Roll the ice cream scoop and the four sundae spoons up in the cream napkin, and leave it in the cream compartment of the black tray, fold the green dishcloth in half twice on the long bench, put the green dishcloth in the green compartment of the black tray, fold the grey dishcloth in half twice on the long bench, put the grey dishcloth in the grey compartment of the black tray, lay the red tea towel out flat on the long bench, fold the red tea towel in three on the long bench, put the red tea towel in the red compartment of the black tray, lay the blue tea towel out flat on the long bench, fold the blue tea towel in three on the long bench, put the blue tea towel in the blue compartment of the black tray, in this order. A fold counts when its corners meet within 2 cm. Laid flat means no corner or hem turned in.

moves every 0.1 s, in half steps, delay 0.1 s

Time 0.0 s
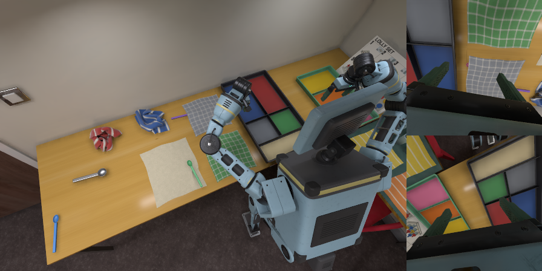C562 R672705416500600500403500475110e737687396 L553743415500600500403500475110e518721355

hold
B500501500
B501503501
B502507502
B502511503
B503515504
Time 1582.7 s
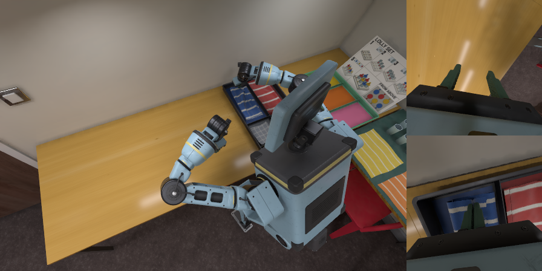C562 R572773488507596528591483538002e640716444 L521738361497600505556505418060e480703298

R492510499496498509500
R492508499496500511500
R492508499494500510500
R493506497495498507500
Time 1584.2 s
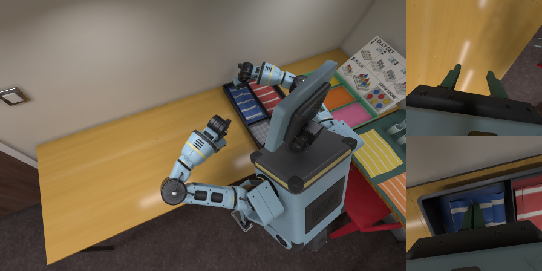C562 R569776488496598522591495540002e642719445 L521738361497600505556505418060e480703298

R501506503499500504500
R499504502499500504500
R499504502
R502504501497500501500
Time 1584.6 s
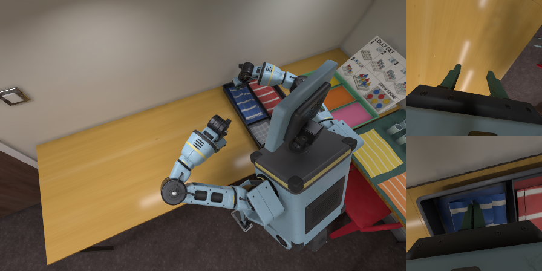C562 R569777488493598521591498541002e643719445 L521738361497600505556505418060e480703298

R502502501
hold
R500502500
hold
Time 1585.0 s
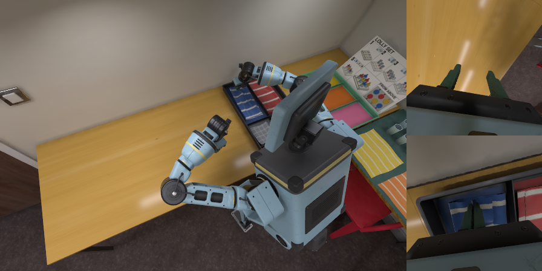C562 R570777488493598520591499541002e644720445 L521738361497600505556505418060e480703298

hold
hold
R500504500
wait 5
R500504500500500500514
R502504501500500500505
hold
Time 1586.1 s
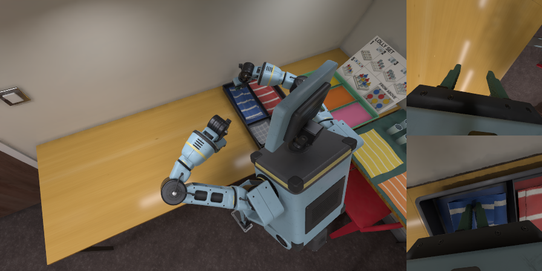C562 R570778488493598520591499541016e644720445 L521738361497600505556505418060e480703298

R503500503500500500495
R503502503500500500505
hold
R502502501499500502503
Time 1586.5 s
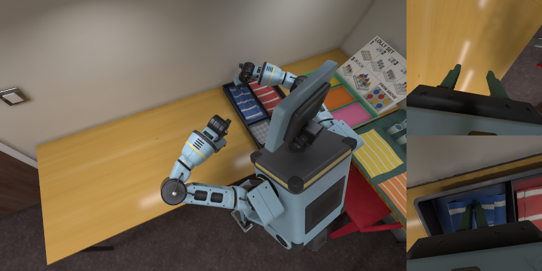C562 R570778489493598520591499541010e644720445 L521738361497600505556505418060e480703298

R504504501
hold
R503504503
hold
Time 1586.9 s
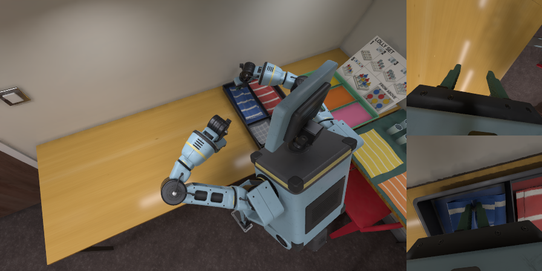C562 R571778489492598520591500541012e645720445 L521738361497600505556505418060e480703298

hold
R500504500500500500505
hold
hold
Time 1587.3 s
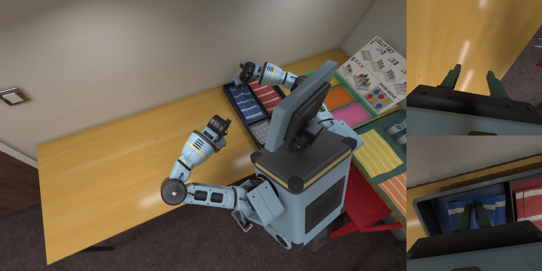C562 R571778489492598520591500541017e645720446 L521738361497600505556505418060e480703298

R502504501501500498497
hold
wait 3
R498504499
R498504499500500500504
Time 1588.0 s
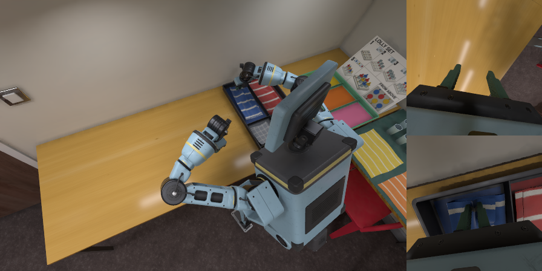C562 R571778489492598520591499541014e645720446 L521738361497600505556505418060e480703298

R496504499
R496504499500498500503
hold
R496504499
